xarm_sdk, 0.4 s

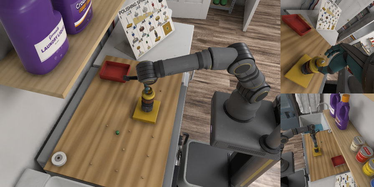R 494 94 200, 0 0 -100, -7 -100 0, 43, tips 13 12 104, 20 67 105, 6 67 105. Base. Camera 400 723 902, 13 -63 -76, -97 -23 3
arm.set_servo_cartesian([493.8, 94.2, 200.0, 179.8, 0.1, -4.3])
arm.set_gripper_position(453)
arm.move_thumb(12.8, 11.6, 104.4)
arm.move_index(19.8, 67.1, 105.2)
arm.move_middle(5.5, 67.0, 104.9)
base.move(0.0, 0.0, 0.0)

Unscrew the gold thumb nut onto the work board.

arm.set_servo_cartesian([492.8, 94.8, 177.6, 179.8, 0.1, -4.3])
arm.move_thumb(12.9, 12.5, 103.7)
arm.move_index(19.4, 67.8, 104.9)
arm.move_middle(5.5, 67.2, 104.9)
